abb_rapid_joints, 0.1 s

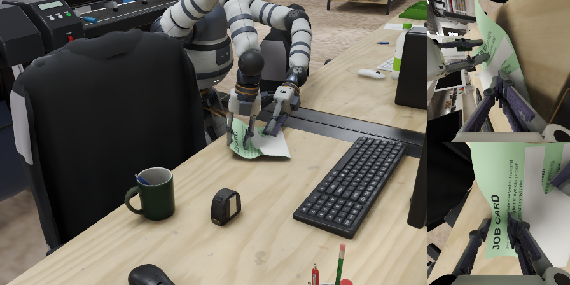R joints 142 2 -26 93 15 -46 25, 385 -380 23, -14 -9 -99, 82 55 -17, 36. L joints 101 -8 58 65 20 -14 -12, 426 -263 17, 8 -89 -45, -5 44 -89, 0. Torso joints 428. Camera 982 -1301 594, -53 71 -46, 81 58 -4
T_ROB_R: MoveAbsJ [141.8,1.8,-25.8,93.3,14.8,-46.4,25.5], vmax, fine, tool0;
T_ROB_R: g_MoveTo 36.0;
T_ROB_L: MoveAbsJ [100.9,-7.8,58.3,65.2,19.8,-13.6,-12.3], vmax, fine, tool0;
T_ROB_L: g_MoveTo 0.0;
Set_torso [427.9];

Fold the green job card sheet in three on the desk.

T_ROB_R: MoveAbsJ [141.4,1.9,-25.8,93.2,14.7,-46.2,25.5], vmax, fine, tool0;
T_ROB_R: g_MoveTo 35.6;
T_ROB_L: MoveAbsJ [101.5,-8.6,55.9,60.3,19.5,-19.7,-10.9], vmax, fine, tool0;
